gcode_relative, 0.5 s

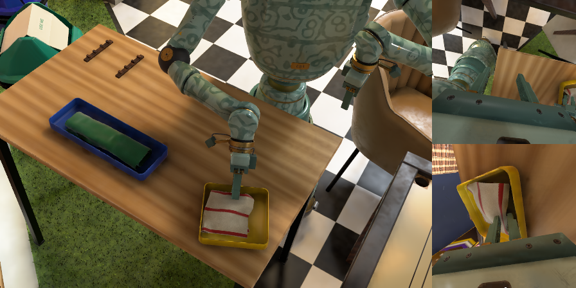R 586 -217 33, 60 -6 -80, -80 8 -60, 16. L 349 108 182, 0 0 -100, 83 -56 0, 56. Base. Camera 1357 -364 1127, -65 7 -75, 2 100 7

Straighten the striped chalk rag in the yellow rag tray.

T1 G91 G1 X-4.1 Y0.3 Z7.0 A0.1 B0.7 C0.0 S19.1
